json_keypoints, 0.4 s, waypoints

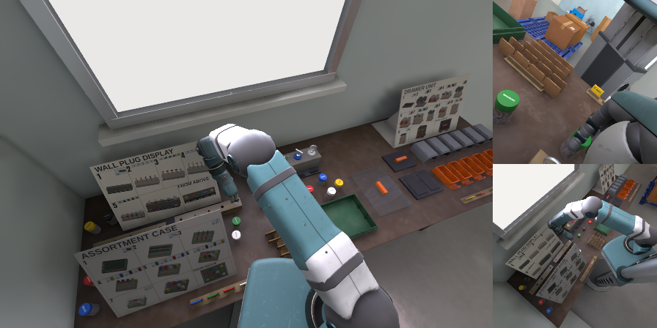R 399 327 111, 8 -10 -99, -80 -60 0, 14, tips 15 26 124, 15 67 126, 7 43 74. Base. Camera 11 189 910, 56 12 -82, 21 -98 0
{"arm": {"points": [389.7, 339.1, 229.7, 412.6, 336.9, 110.7, 385.2, 316.4, 110.7], "thumb": [14.8, 26.2, 124.3], "index": [14.9, 67.4, 125.5], "middle": [6.7, 43.4, 74.0]}, "base": [0.0, 0.0, 0.000]}

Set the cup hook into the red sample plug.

{"arm": {"points": [388.4, 331.1, 181.5, 410.8, 328.8, 62.4, 383.5, 308.5, 62.5], "index": [14.6, 67.4, 125.5], "middle": [6.6, 43.0, 73.4]}, "base": [0.1, 0.0, 0.000]}
